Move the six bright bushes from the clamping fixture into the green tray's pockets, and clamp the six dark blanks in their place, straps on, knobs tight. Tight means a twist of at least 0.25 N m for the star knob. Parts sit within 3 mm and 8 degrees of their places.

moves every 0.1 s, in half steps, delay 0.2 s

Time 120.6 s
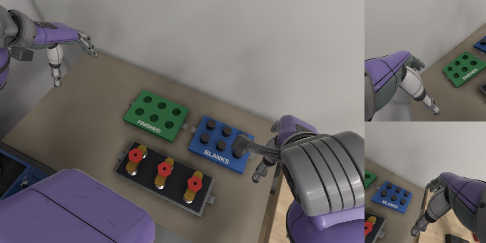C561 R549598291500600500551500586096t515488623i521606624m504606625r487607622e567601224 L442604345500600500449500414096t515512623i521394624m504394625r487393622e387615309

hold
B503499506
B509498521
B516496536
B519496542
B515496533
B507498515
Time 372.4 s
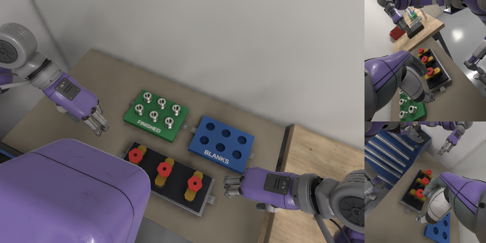C561 R544623272500600500409500542054t515512624i523582626m507582625r490541566e583611204 L448624316501600500409501541054t515488624i524419625m506419625r490459565e370608299

done
